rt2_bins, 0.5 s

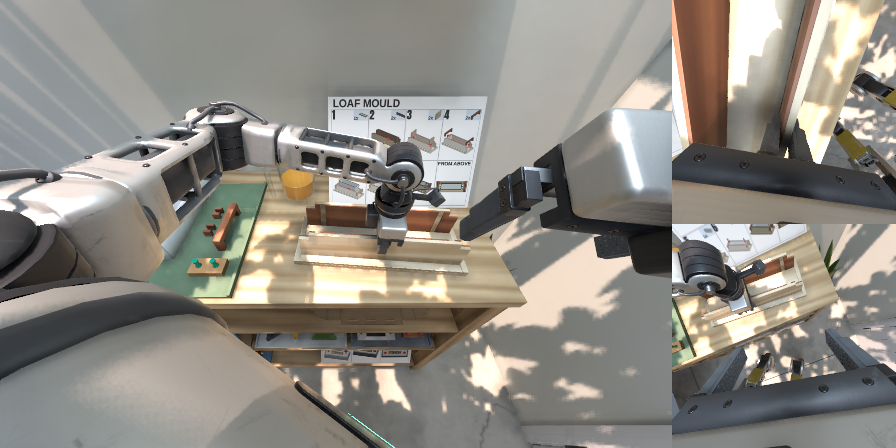R 312 -58 319, 38 14 -91, 34 -94 0, 110. L 424 101 66, 0 0 -100, -90 -43 0, 12. Base. Head 30 48. Camera 107 39 478, 58 34 -74, 50 -87 0

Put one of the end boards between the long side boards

0 128 128 128 128 128 128 0 128 128 130 128 128 128 196 128 128 128 128 128
